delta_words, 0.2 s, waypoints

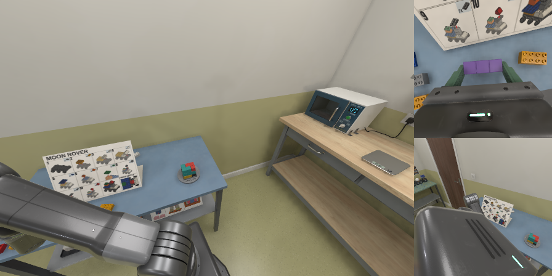R -680 727 328, -11 83 55, 98 0 19, 82. Base. Camera 777, 0 60 80, 100 0 0

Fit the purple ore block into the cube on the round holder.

R up 12 tipaway 0 close 10
